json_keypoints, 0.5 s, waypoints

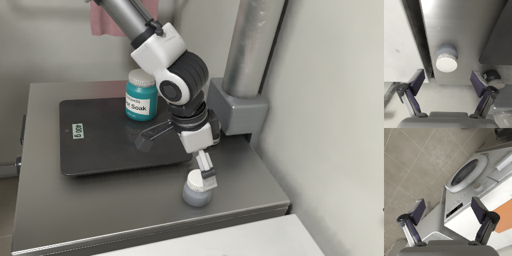R 680 -248 149, 0 0 -100, 0 100 0, 96. L 728 446 84, 22 22 -95, -71 71 0, 96. Camera 871 -25 528, -29 76 -58, 89 44 14
{"right": {"points": [680.0, -247.4, 268.9, 679.7, -305.6, 149.0, 679.7, -189.6, 148.8]}, "left": {"points": [702.0, 419.7, 198.2, 687.0, 486.7, 83.9, 769.1, 404.7, 84.1]}}

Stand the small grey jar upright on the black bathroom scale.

{"right": {"points": [680.2, -247.4, 268.6, 680.1, -305.5, 148.7, 680.1, -189.5, 148.6]}, "left": {"points": [704.0, 418.2, 149.1, 693.6, 481.4, 35.1, 767.2, 408.0, 35.1]}}
